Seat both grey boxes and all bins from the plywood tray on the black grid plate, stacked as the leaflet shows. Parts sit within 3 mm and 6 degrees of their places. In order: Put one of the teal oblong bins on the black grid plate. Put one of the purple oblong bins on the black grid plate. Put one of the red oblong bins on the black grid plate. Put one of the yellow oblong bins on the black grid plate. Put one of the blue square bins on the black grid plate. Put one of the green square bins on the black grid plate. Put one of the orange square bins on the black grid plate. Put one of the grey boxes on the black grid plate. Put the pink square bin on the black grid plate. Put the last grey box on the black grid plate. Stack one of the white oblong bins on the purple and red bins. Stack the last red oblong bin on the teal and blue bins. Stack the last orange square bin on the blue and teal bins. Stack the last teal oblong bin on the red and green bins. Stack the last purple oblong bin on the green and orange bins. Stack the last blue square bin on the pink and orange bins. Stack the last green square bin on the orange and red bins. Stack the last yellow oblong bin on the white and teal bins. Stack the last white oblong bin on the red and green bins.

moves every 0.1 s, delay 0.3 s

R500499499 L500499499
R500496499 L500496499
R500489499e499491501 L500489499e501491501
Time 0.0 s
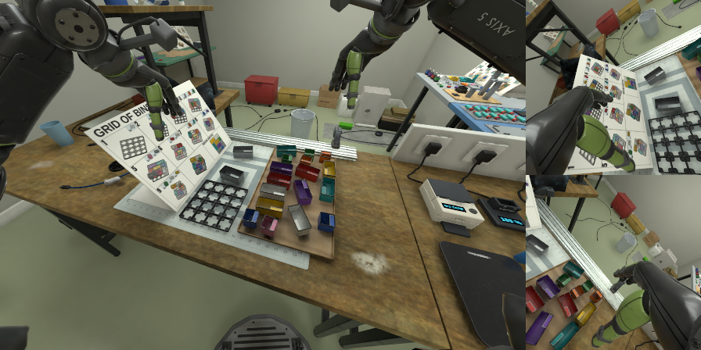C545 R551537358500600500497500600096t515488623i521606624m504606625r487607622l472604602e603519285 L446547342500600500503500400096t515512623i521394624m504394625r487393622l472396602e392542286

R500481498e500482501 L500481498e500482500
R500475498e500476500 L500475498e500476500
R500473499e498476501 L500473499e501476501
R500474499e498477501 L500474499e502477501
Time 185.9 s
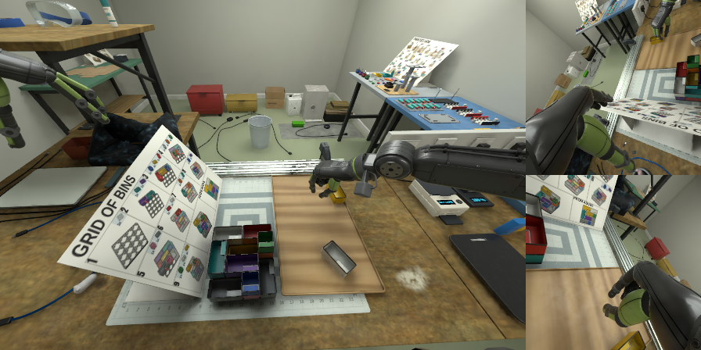C545 R546602335492599506423490563003t515533624i516560626m507543574r490540566l479540559e624538268 L414536316500600500430500429096t515512623i521394624m504394625r487393622l472396602e373545259

R539511529501474502500
R537512528501475502500
R533511523501478502500
R526509517501484501500
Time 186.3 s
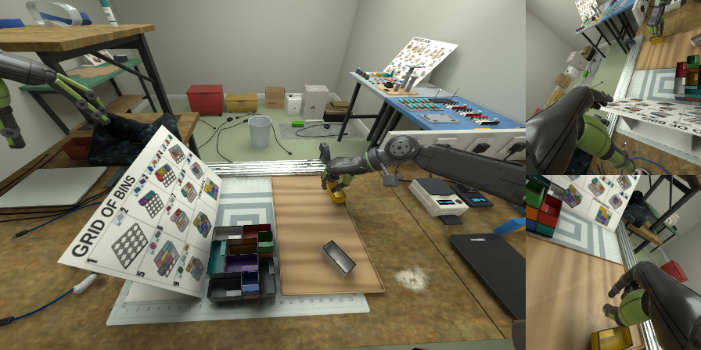C545 R559608344489599504408488537003t515533624i516560626m507543574r490540566l479540559e624551271 L414536316500600500430500429096t515512623i521394624m504394625r487393622l472396602e372545259

R518507512501489500500
R510504505501494499500
hold
hold
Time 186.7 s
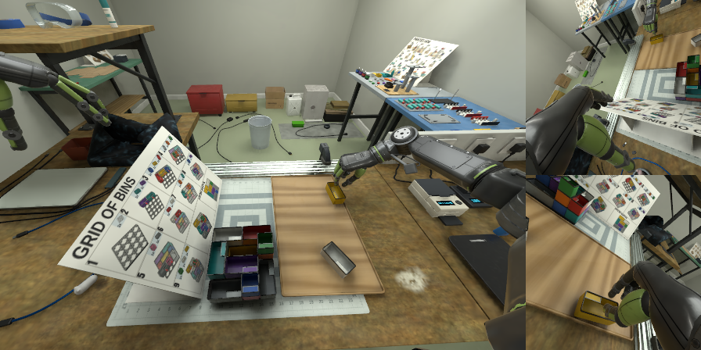C545 R573613354484599501402484507003t515533624i516560626m507543574r490540566l479540559e615558282 L414537316500600500430500429096t515512623i521394624m504394625r487393622l472396602e372546258

hold
R503505498
R505512497500501500500
R504514497
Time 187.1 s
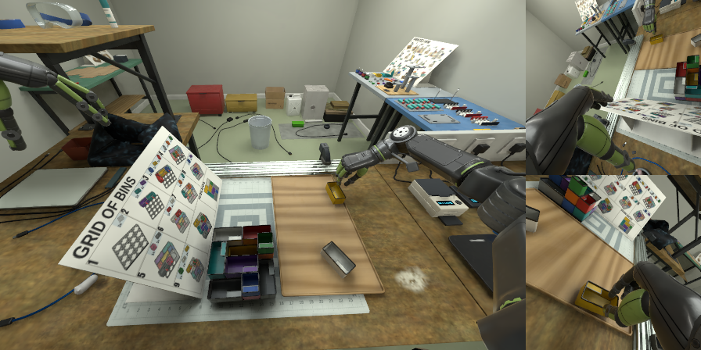C545 R576614356484599500401484501003t515533624i516560626m507543574r490540566l479540559e612559285 L414537316500600500430500429096t515512623i521394624m504394625r487393622l472396602e372546258

R502513499
R500511499
R500508498
R500504499
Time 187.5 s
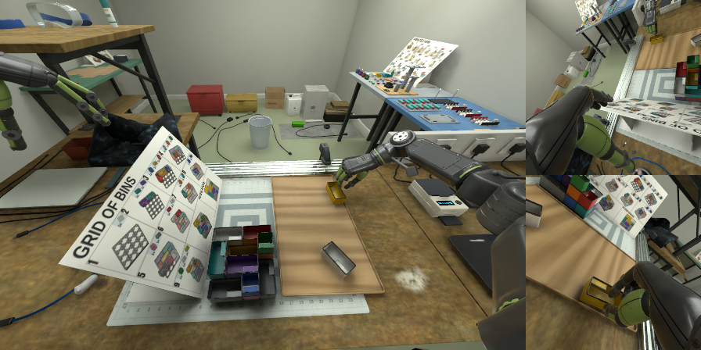C545 R577619355484599500401484502003t515533624i516560626m507543574r490540566l479540559e612561285 L414537316500600500430500429096t515512623i521394624m504394625r487393622l472396602e372546258

hold
hold
hold
hold
